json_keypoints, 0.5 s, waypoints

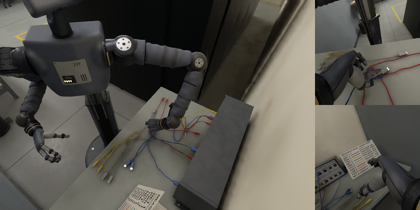R 315 -116 242, 22 86 -46, 97 -14 20, 96, tips 15 -12 123, 21 106 124, 4 106 125, -13 107 122, -28 104 102. L 189 346 69, -27 11 -96, 36 93 0, 15, tips 17 -26 106, 17 -68 108, 7 -44 74, -10 -40 66, -21 -39 60. Base. Camera 749 209 979, -62 16 -77, 22 98 3
{"right": {"points": [288.7, -219.1, 296.9, 258.4, -107.6, 230.4, 371.0, -123.7, 253.2], "thumb": [15.0, -12.1, 123.0], "index": [21.1, 105.7, 124.2], "middle": [4.0, 106.4, 125.3], "ring": [-12.5, 106.8, 121.6], "little": [-28.2, 104.4, 102.2]}, "left": {"points": [221.2, 333.0, 183.6, 195.1, 362.3, 68.8, 182.2, 329.4, 68.7], "thumb": [17.2, -25.7, 106.3], "index": [17.1, -68.1, 107.9], "middle": [6.7, -44.0, 73.7], "ring": [-9.8, -40.0, 66.1], "little": [-20.9, -39.4, 59.5]}, "base": [0.0, 0.0, 0.000]}

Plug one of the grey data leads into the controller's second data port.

{"right": {"points": [288.7, -219.0, 296.9, 258.5, -107.6, 230.3, 371.1, -123.8, 253.2], "thumb": [14.9, -12.0, 123.1], "index": [21.1, 105.6, 124.3], "middle": [3.9, 106.3, 125.3], "ring": [-12.6, 106.7, 121.6], "little": [-28.2, 104.3, 102.2]}, "left": {"points": [192.2, 366.2, 177.4, 171.7, 388.8, 60.0, 164.6, 354.1, 59.9], "thumb": [16.5, -25.2, 105.9], "index": [17.0, -68.0, 107.9], "middle": [6.7, -44.1, 73.5], "ring": [-9.9, -40.1, 65.7], "little": [-20.7, -39.4, 59.5]}}
